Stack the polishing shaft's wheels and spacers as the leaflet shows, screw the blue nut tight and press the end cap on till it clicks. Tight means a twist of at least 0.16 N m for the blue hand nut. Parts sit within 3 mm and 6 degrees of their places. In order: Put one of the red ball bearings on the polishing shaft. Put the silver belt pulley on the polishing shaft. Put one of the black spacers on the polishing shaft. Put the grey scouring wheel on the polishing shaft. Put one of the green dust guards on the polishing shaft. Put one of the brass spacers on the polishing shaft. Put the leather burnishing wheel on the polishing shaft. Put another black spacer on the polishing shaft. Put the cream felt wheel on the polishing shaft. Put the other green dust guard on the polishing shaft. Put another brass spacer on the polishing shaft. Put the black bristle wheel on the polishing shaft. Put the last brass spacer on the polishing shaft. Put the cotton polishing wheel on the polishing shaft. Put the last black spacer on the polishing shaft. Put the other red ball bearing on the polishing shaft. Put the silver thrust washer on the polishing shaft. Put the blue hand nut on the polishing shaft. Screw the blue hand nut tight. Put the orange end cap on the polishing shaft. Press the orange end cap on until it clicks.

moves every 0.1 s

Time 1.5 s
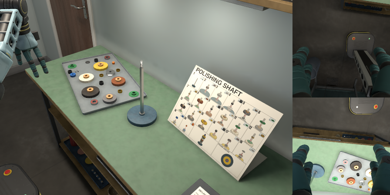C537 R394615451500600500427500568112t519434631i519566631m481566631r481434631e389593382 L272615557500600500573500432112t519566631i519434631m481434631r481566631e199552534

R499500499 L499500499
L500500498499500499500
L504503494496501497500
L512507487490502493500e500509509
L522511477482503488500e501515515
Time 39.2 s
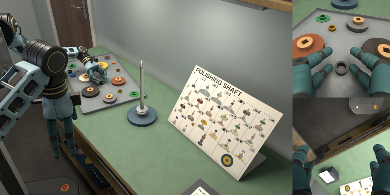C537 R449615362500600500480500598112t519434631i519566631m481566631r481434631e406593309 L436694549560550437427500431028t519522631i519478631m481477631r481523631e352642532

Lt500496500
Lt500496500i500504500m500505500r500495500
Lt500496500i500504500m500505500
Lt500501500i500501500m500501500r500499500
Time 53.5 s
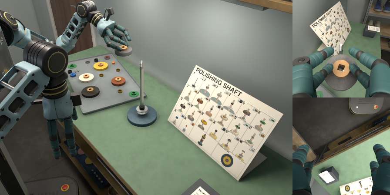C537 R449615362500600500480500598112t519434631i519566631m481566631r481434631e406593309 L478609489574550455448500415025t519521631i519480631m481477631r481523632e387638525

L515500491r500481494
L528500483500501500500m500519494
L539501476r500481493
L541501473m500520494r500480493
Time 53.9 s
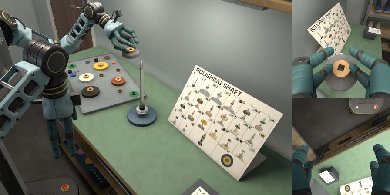C537 R449615362500600500480500598112t519434631i519566631m481566631r481434631e406593309 L488609483573550454447500415025t519521631i519480631m481477631r481523632e393636522

L536501476500501499500m500520493
L525502482r500479493
L515504490m500521493
L507507495r500479492
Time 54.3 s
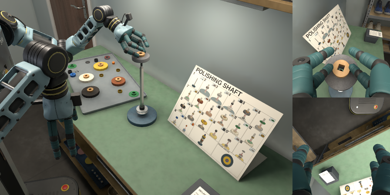C537 R450615362500600500480500598112t519434631i519566631m481566631r481434631e406593309 L497611477573550453446500416025t519521631i519480631m481477632r481523632e400633517

L502509499m500522492r500478492
L500513500
L499517501m500523492
L499521501r500477491
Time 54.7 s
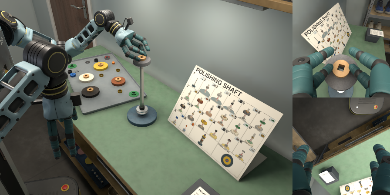C537 R449615362500600500480500598112t519434631i519566631m481566631r481434631e406593309 L498616477573550453446500416025t519521631i519480631m481477632r481523632e399634516

L498522501m500524492
L498519500m500524491r500476491
L498516500
L498511500m500525491
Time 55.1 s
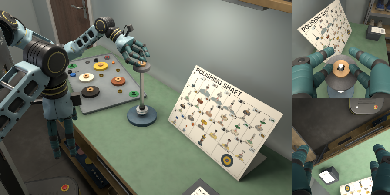C537 R449615362500600500480500598112t519434631i519566631m481566631r481434631e406593309 L498622477573550453446500416025t519521631i519480631m481477632r481523631e396638516

L499506501r500475490
L499502501m500526490
hold
Lr500474490
Lm500527490
Lm500527489
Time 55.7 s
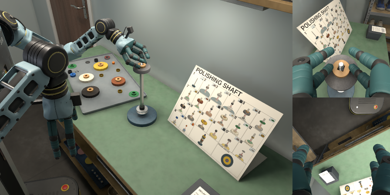C537 R449615362500600500480500598112t519434631i519566631m481566631r481434631e406593309 L498623477573550453446500416025t519521631i519480631m481477632r481523631e395638516

L498501500r500473489
L498511500m500528489
L498525501r500472489
L499542501m500529488
